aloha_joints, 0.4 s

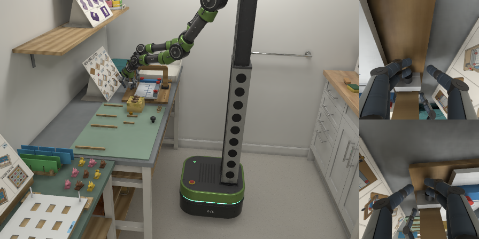R joints 5 23 55 34 -43 160, 655 -184 47, -2 36 -93, -100 -7 -1, 22, tips 0 -20 146, 12 18 147, -12 20 147. L joints -25 27 48 -16 -31 -138, 649 -53 46, 7 -25 -97, 100 4 6, 30, tips 0 24 145, 12 -23 147, -12 -23 147. Torso joints 816. Base. Camera 68 2134 949, 8 -88 -46, -99 -11 3
[-0.431, 0.478, 0.836, -0.278, -0.541, -2.403, 0.24, 0.000, 0.024, 0.145, 0.012, -0.023, 0.147, -0.012, -0.023, 0.147, 0.094, 0.401, 0.953, 0.586, -0.744, 2.797, 0.18, 0.000, -0.020, 0.146, 0.012, 0.018, 0.147, -0.012, 0.020, 0.147, 0.816, 0.000, 0.000, 0.000]

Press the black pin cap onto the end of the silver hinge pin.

[-0.434, 0.458, 0.868, -0.301, -0.538, -2.351, 0.25, 0.000, 0.025, 0.145, 0.012, -0.023, 0.147, -0.012, -0.025, 0.147, 0.099, 0.399, 0.945, 0.610, -0.744, 2.801, 0.19, 0.000, -0.020, 0.146, 0.012, 0.019, 0.147, -0.012, 0.021, 0.147, 0.816, 0.000, 0.000, 0.000]
